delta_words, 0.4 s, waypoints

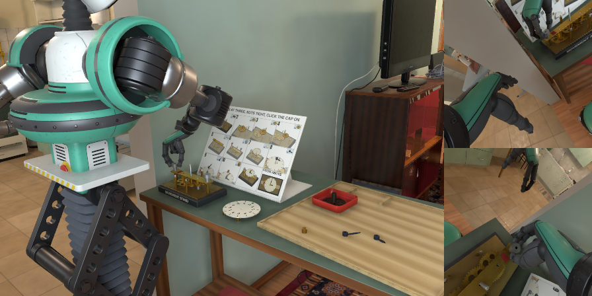R -196 471 1389, 1 100 0, -90 1 43, 20, tips 15 28 125, 24 63 125, 7 62 126, -9 40 66, -21 39 60. L -455 449 1378, 0 100 0, -68 0 -73, 96, tips 15 12 123, 21 -106 124, 4 -106 125, -13 -107 122, -28 -104 102. Base. Camera 1390, -1 29 96, 100 5 0

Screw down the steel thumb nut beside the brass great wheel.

R down 1 near 2 cw 32 close 18t502518495i498488497m500491496r500500497l501500497 L right 1 near 1 B500500500
